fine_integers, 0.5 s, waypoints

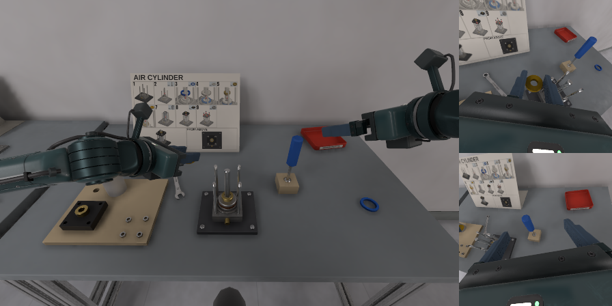R 483 -257 280, 77 28 -57, 34 -94 0, 110. L 496 100 197, 72 -49 -50, -56 -83 0, 34. Base. Head 0 38. Camera 116 0 496, 79 0 -62, 0 -100 0
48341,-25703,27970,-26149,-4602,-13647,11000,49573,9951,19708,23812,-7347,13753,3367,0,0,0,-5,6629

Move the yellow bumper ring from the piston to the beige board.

48338,-25734,27963,-26157,-4597,-13647,11000,54194,20960,9155,25753,-3699,14865,37,7,1,0,16,6610
